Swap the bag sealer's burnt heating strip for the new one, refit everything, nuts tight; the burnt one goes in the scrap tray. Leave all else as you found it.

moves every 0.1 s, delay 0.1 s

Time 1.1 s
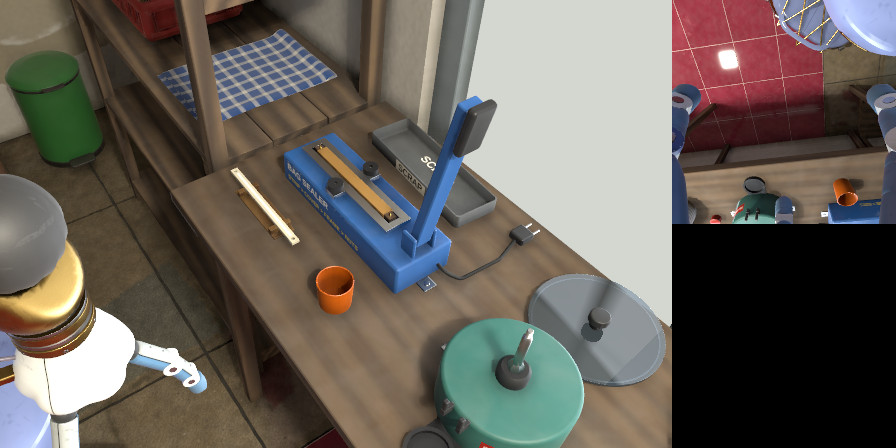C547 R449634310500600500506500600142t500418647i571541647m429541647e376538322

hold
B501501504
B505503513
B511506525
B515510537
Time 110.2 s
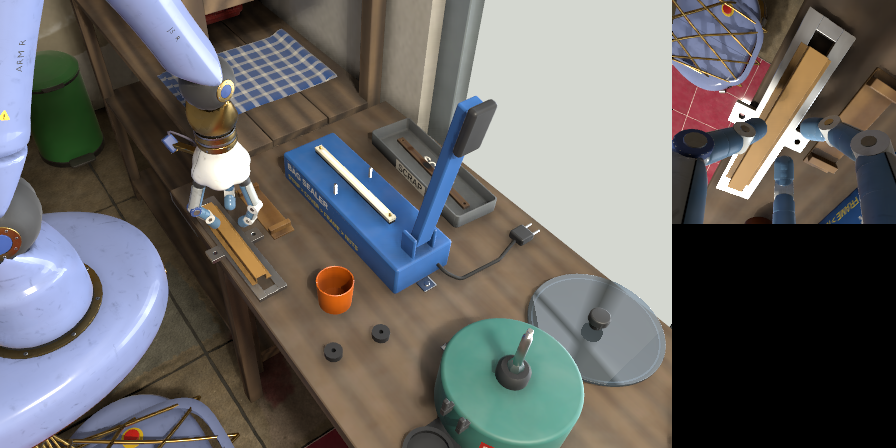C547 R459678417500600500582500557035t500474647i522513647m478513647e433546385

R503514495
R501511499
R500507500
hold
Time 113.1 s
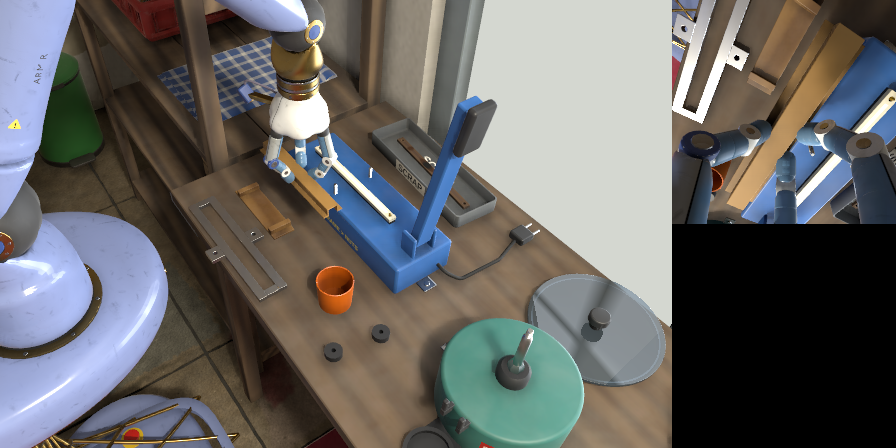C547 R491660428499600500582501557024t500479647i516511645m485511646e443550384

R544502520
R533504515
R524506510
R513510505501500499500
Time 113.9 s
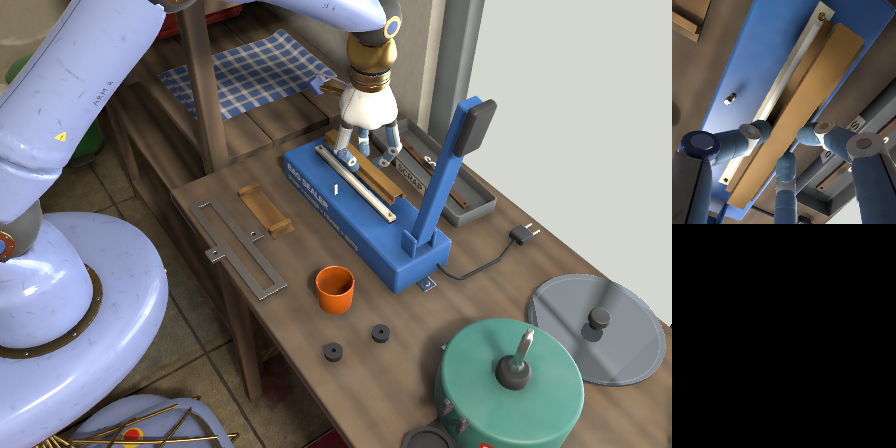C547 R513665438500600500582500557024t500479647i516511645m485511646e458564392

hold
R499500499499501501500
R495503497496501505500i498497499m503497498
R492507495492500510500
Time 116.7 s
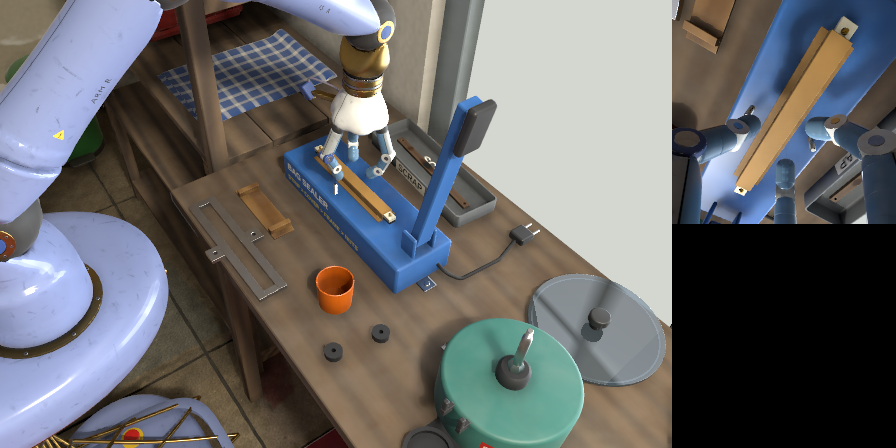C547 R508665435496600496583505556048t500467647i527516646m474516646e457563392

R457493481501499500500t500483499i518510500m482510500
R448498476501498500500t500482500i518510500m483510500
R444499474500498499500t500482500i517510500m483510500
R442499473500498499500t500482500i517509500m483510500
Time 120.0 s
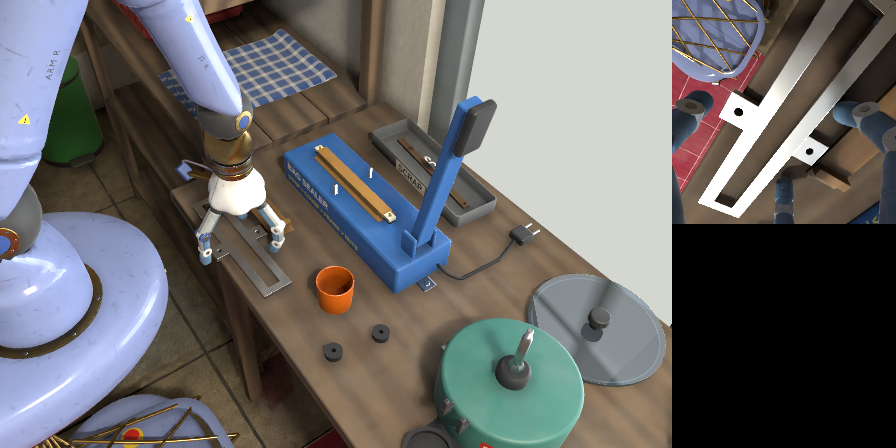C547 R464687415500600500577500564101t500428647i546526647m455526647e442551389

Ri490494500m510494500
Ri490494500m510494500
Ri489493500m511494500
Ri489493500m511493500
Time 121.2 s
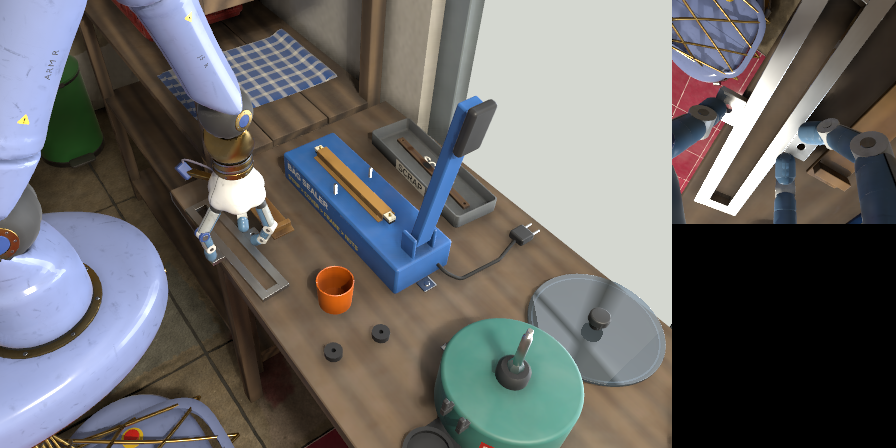C547 R463687415499600500577501564053t500439646i518512645m483511645e441551389

Rt500511500i495495497m506495497
Rt500512501i493494497m507494497
Rt500513500i492493496m508493496
Rt500514500m509493495
Rt500515500i490492495m510492495
Rt500516500i489492494m511492494
Rt500517500i488491494m512491494
Rt500519500i487490493m513490493
Ri486490492m514490492
Rt500521499i485489491m515489491
Rt500522499i484489491m516489491
Rt500523499i483488490m517488490
Rt500524499i482487489m518487489
Ri481487488m519487488
Rt500526498i480486487m520486487
hold
Rt500528498i478485486m522485486
R501500500
R501496500
R500491500
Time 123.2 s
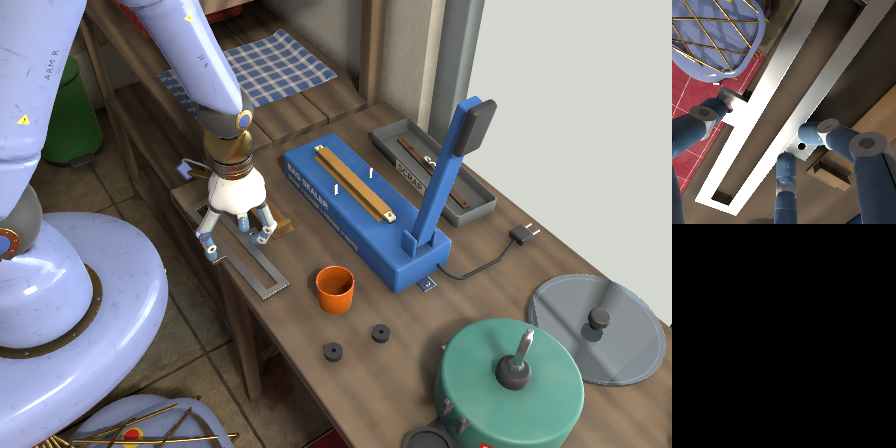C547 R464687415500600500577500564052t500440646i518513646m484512645e441551389

R499485500
R500480500
R501476500
R501468500500501500500
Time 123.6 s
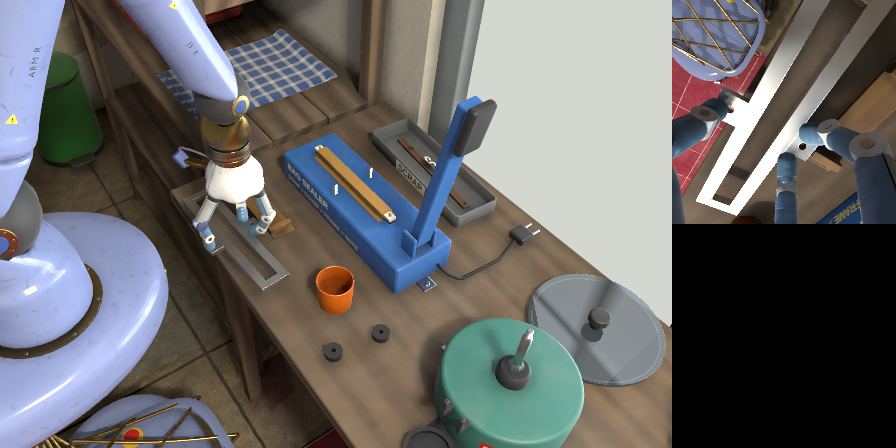C547 R463680415500600500577500564052t500440646i518513646m484513646e437548385

R501460500
R512461505500501500500
R531470513500502500500
R547482521
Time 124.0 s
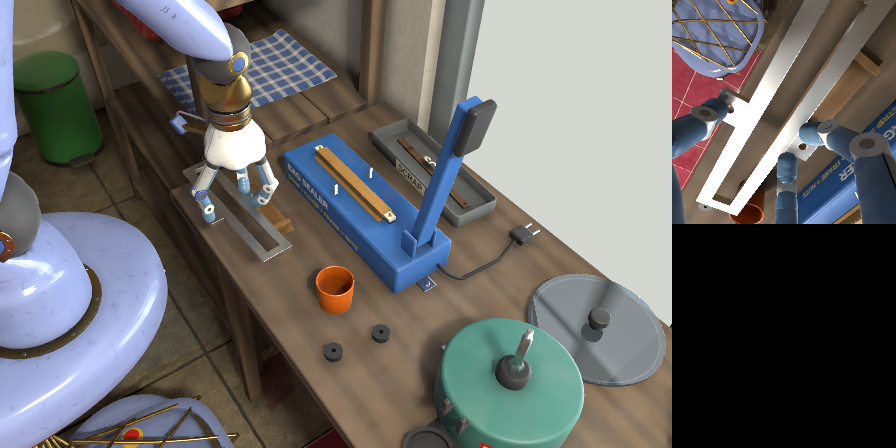C547 R467663417501600501578499562052t500440646i518513646m484513646e427542377

R554493524500502501500e538516512
R556499524500502500500e542521514
R556501524500502499500
R551501523500502499500
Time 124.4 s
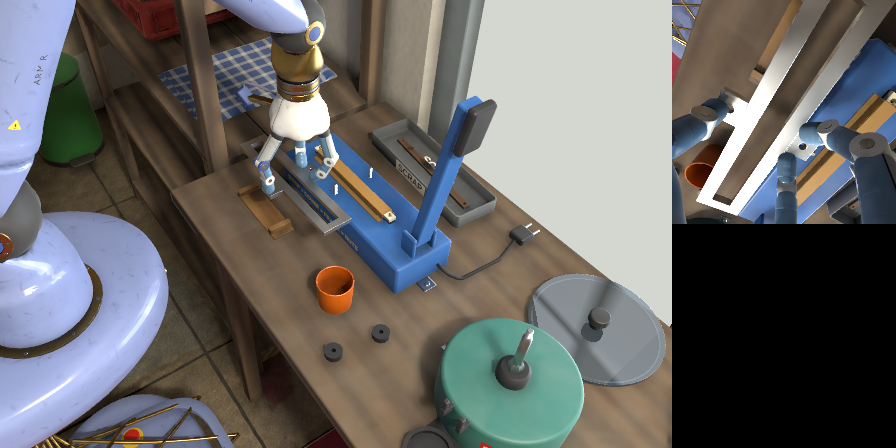C547 R491660427499600500580501560052t500440646i518513646m484513646e441548382

R545501521
R537502516501501499500
R528503512
R518506508
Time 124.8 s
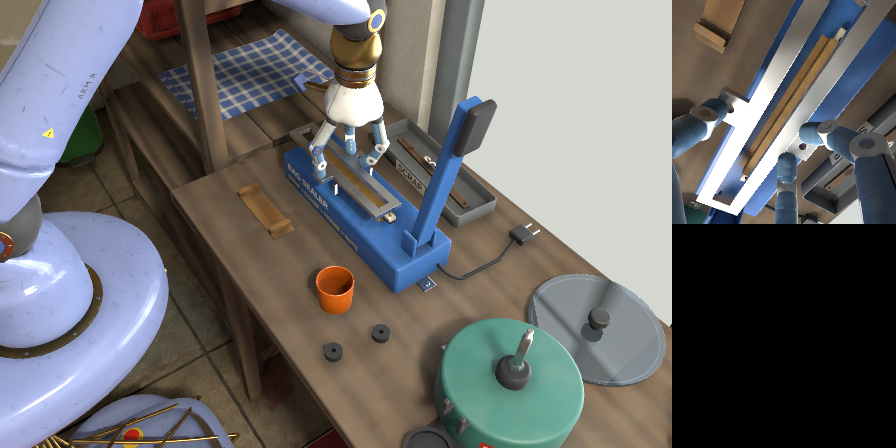C547 R509661435499600500581501558052t500440646i518513646m484513646e454559389

R508509504
R503508501
hold
hold
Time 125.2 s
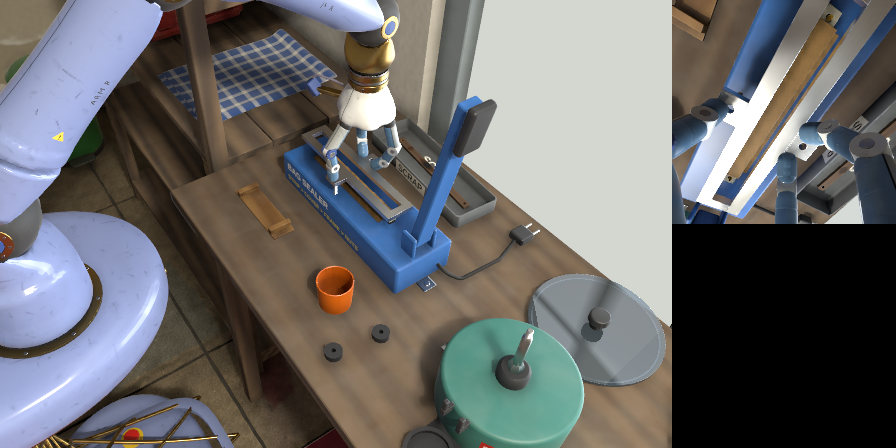C547 R513664437500600500581500558052t500440646i518513646m484513646e458563391

hold
R499501500500499500500
R499503499500498501500
R499503499500500501500
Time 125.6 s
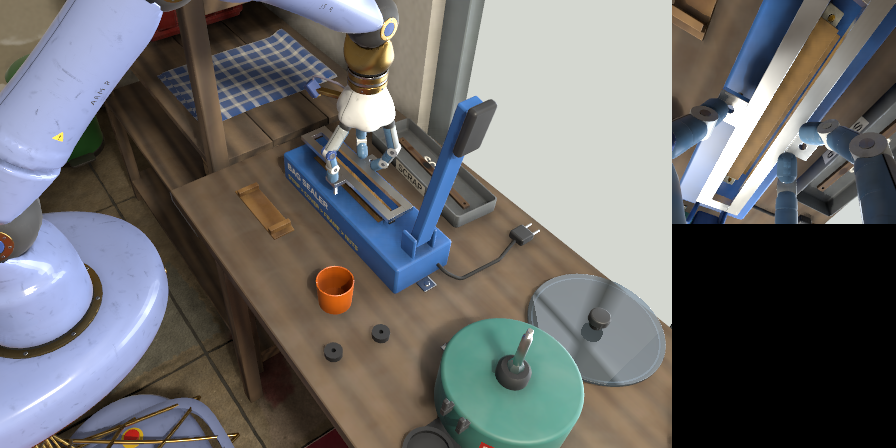C547 R512665437500600500581500559052t500440646i518513646m484513646e458563391

R499503499500502500500
R499504500
R500504500
R500504500
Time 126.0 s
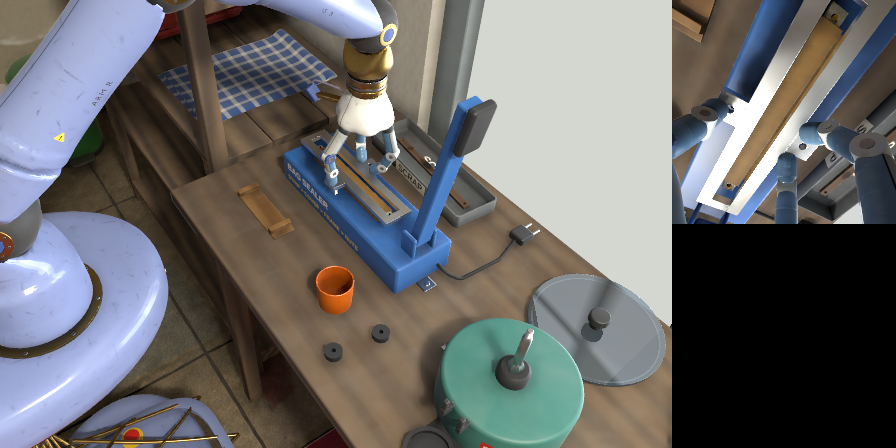C547 R512667436500600500581500558052t500440646i518513646m484513646e458564391

R500504500
R500505500
R500505500
R500505500
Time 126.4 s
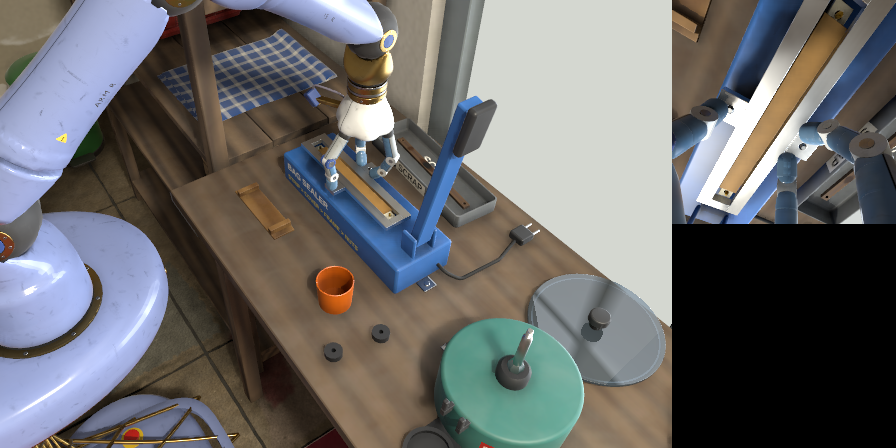C547 R512669436499600500581500558052t500440646i518513646m484513646e459565391

R500505500
hold
hold
hold
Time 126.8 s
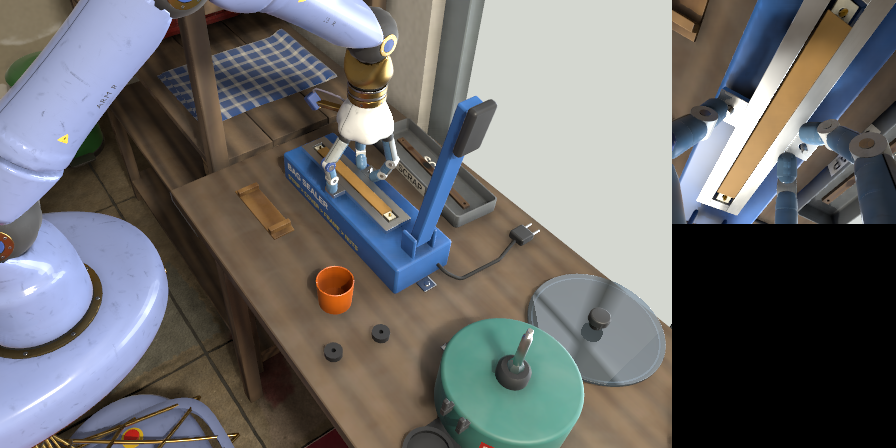C547 R512670436499600500581501558052t500440646i518513646m484513646e460565392

hold
R500499500t500517500i492492496m507492496
Rt500499502i522510504m477510504
Rt500487501i544522502m455523502
R500497501t500484499i549525499m449526499
R500495500t500486498i532518496m467518496
R500489500t500495499i513507497m487507497
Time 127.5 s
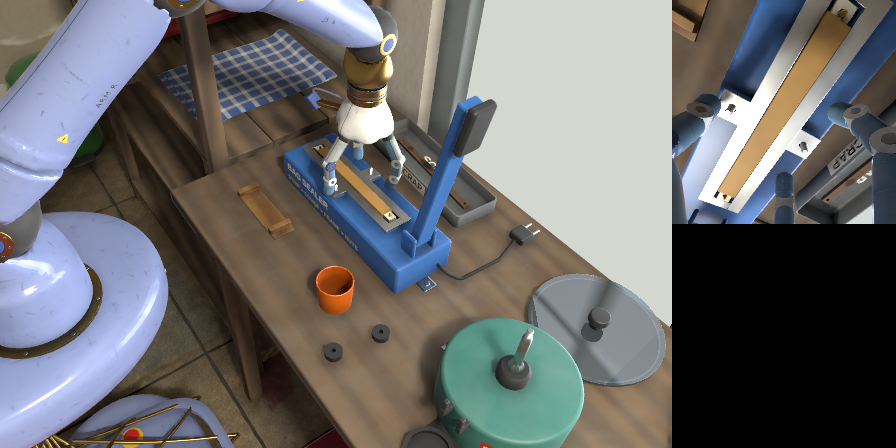C547 R512670436499600500581500558110t500430648i552530650m449530650e459565392

R500486500
R500490500
Rt500501500i499500500
hold
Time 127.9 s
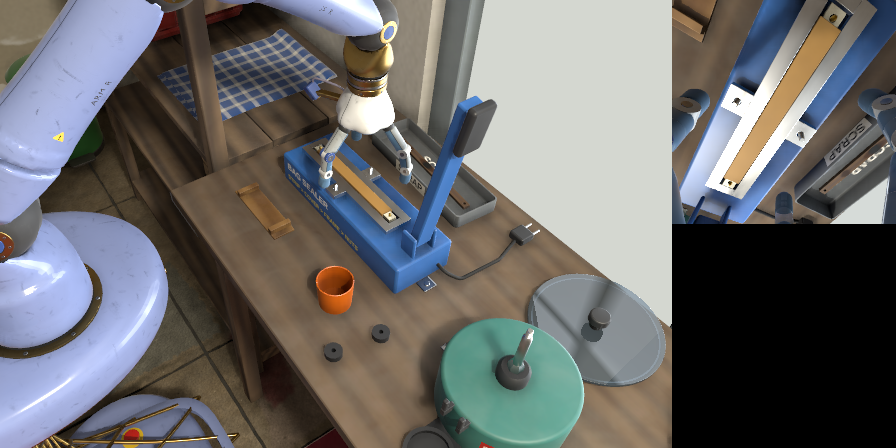C547 R512665436500600500581500558133t500425647i565537647m436537647e458563391

hold
R499493497t500503500i498499500m502499500
R497486492500499500500t500508500i493496500m507496500
R494488482500497500500t500511500i490494500m510494500
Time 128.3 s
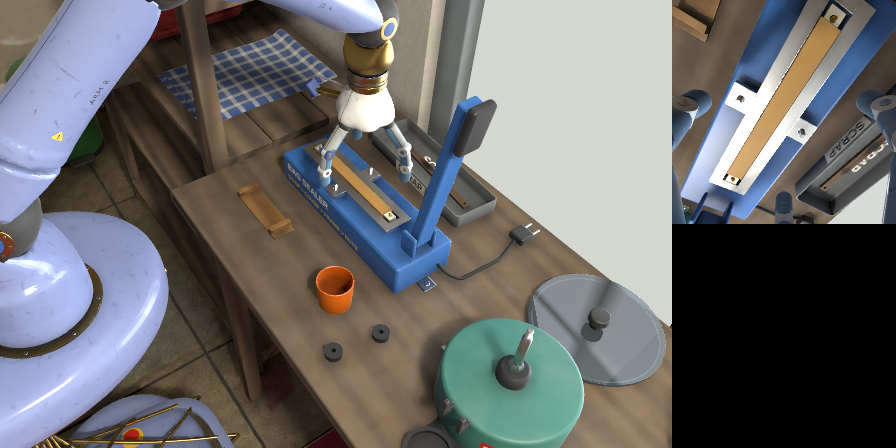C547 R512663435500600500581500558129t500428647i563537647m437537647e457563390

R492494473500494500500t500510500i490494500m510494500
R488498462500492500500t500507500i490494500m510494500
R485499453500491500500t500504500i490494500m510494500
R483499447500490500500t500504500i490494500m510494500
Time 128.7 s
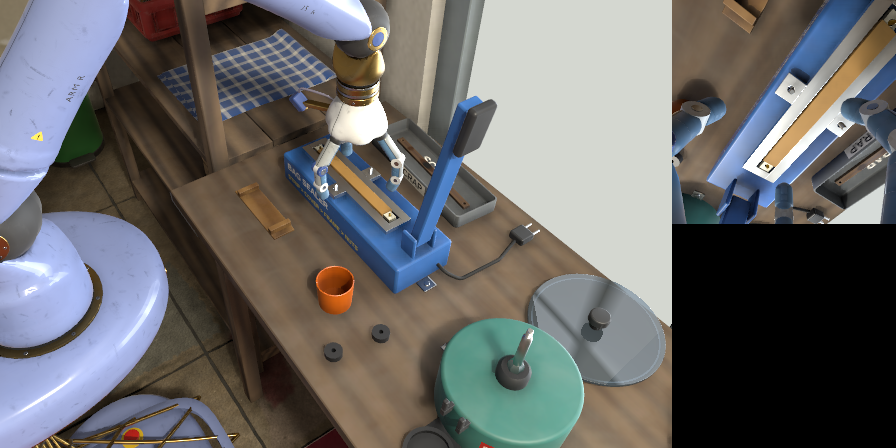C547 R508661422500600501575500566103t500439647i551529647m449530647e453556383

R484499443499490501500t500506500i490494500m510494500
R489500441499489501500t500508500i490494500m510494500
R498500442499489500500t500509500i490494500m510494500
R514500445500489500500t500509500i490494500m510494500
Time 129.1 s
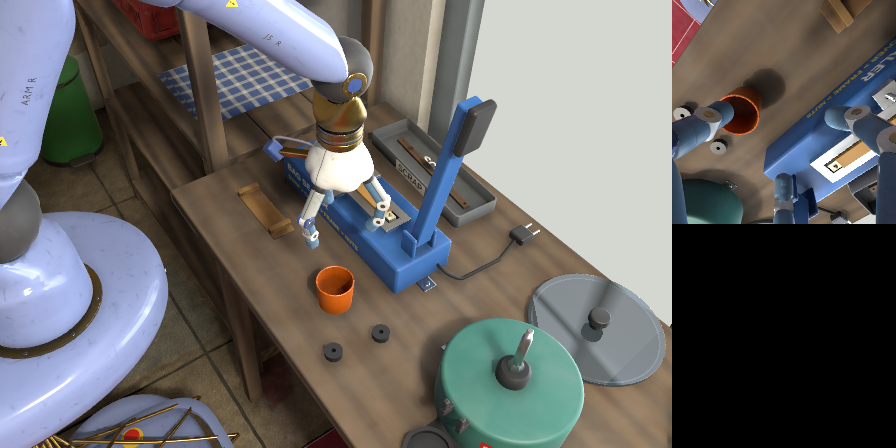C547 R502661396500600501564500577080t500447647i539523647m461523647e445549371

R528501449500490500500t500509500i489494500m511494500
R534505451499490500500t500512500i494497500m509495500
R532511455499489500500t500512500i495497500m505497500
R520526471500490500500t500512500i497498500m503498500
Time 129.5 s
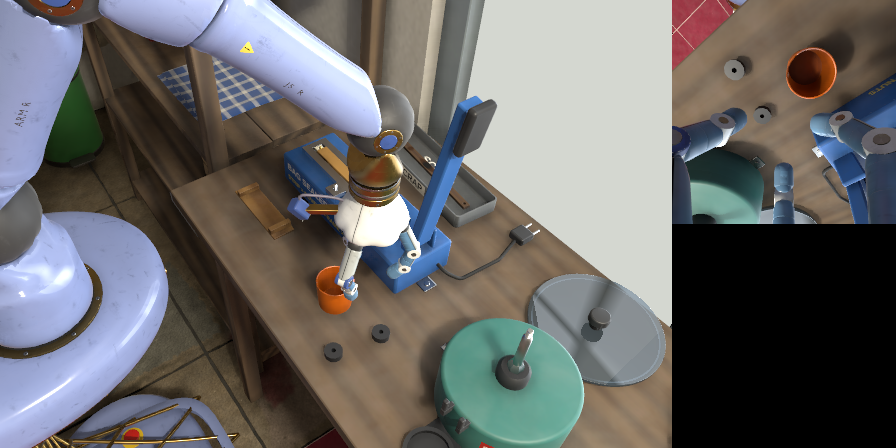C547 R514662374500600500550500586055t500459647i529517647m472516647e449551362

R509538488500492499500t500502500i495497499m505498499
R502536498499494499500t500508497i486492495m513493495
R500529501499495499500t500504500i499500500m501500500
R500522501500496499500t500507499i494497498m506496498
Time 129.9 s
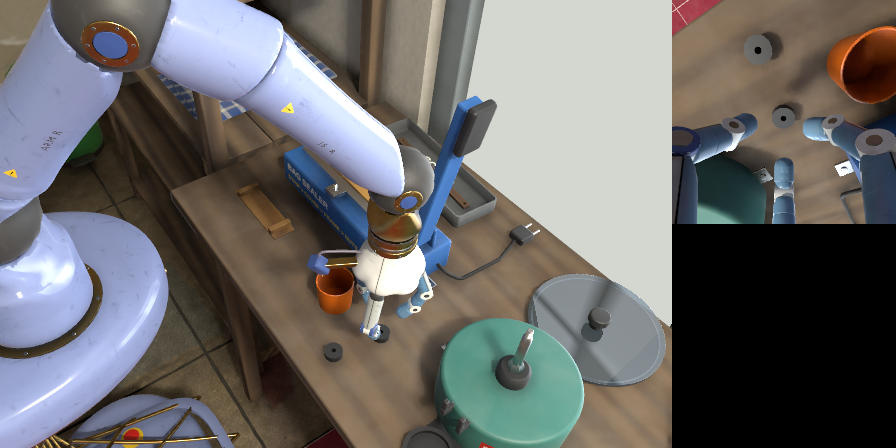C547 R518677368499600500540500592036t500468645i520512645m480512645e459558357

R500516500500497499500t500500501i507504502m493504502
R499509500t500499501
hold
hold
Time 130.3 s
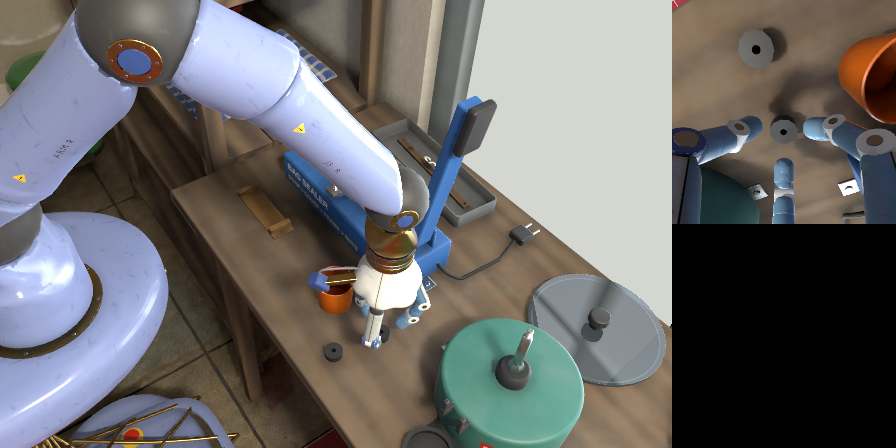C547 R518683369500600500536500593042t500470646i524514646m476514646e463562357

hold
R500508500t500506500i496497501m504497501
R500515500t500511500i491495501m509495501
R500512500t500512500i490494500m510494500
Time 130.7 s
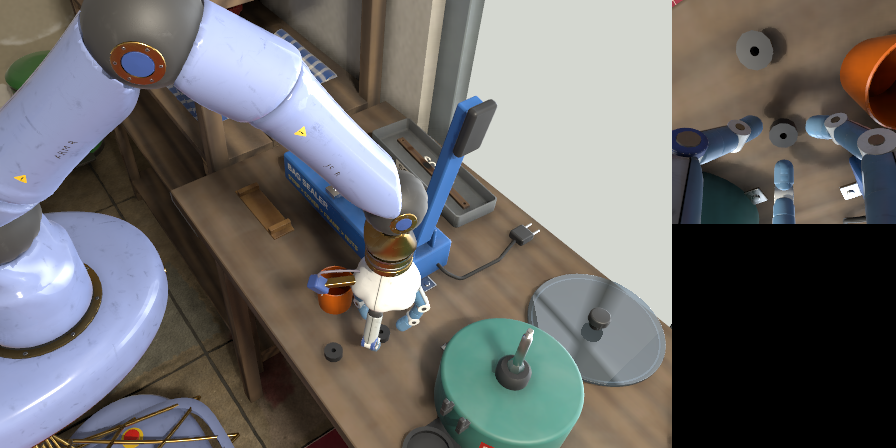C547 R518685369500600500536500593040t500473647i525514647m475514647e463562357

Rt500511500i489494500m511494500
Rt500504499i494497498m506497498
R500499500t500507496i491495495m509495495
R500496500t500510494i486492491m514492491
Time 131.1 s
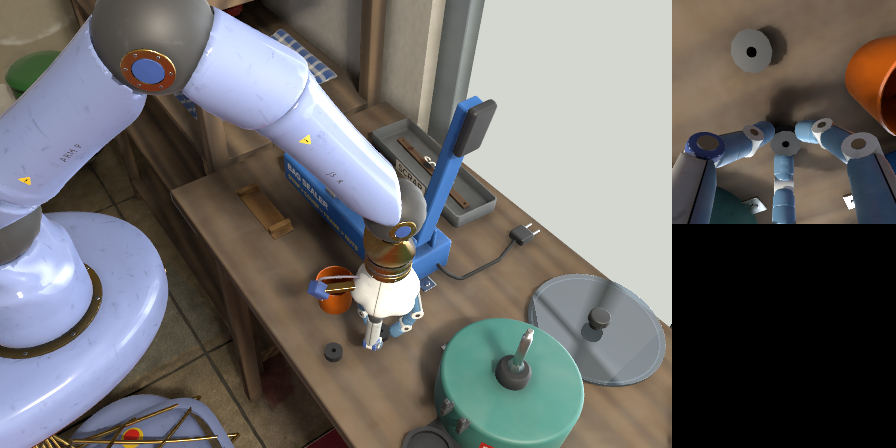C547 R518687368500600500536500593022t500482647i517510647m483510648e465564357

R500491500500499500500
R500485500500494500500m513493493
R500479500500488500500
R500473499500481500500
